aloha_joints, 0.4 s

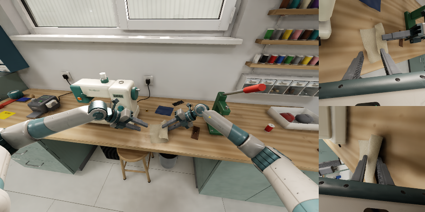R joints 54 26 -57 89 -90 65 -135, 639 26 27, -1 75 -66, 0 -66 -75, 29. L joints 60 60 -66 124 76 -52 68, 571 162 93, 35 -60 -72, 0 -77 64, 50. Torso joints 629. Base. Camera 141 10 588, 79 9 -61, 11 -99 0
[1.045, 1.043, -1.156, 2.167, 1.321, -0.901, 1.190, 0.39, 0.944, 0.460, -0.998, 1.554, -1.569, 1.137, -2.350, 0.22, 0.629, 0.000, 0.000, 0.000]

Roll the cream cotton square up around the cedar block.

[1.045, 1.043, -1.156, 2.168, 1.321, -0.901, 1.191, 0.39, 0.967, 0.501, -0.998, 1.582, -1.565, 1.173, -2.333, 0.28, 0.629, 0.000, 0.000, 0.000]
